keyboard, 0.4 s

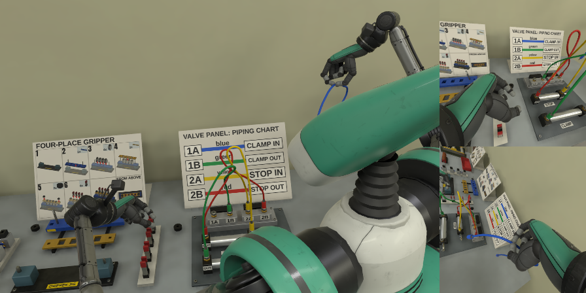R 333 337 1011, -12 98 -13, -77 -1 63, 0, tips 18 44 107, 19 60 108, 6 45 63, -10 43 56, -22 42 51. L -235 620 780, 66 74 10, 15 0 -99, 14, tips 15 -27 124, 15 -67 126, 7 -44 74, -10 -40 66, -22 -39 59. Base. Camera 1673, -3 45 89, 100 6 0

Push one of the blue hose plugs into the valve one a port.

R> a7 r15 s9 q3
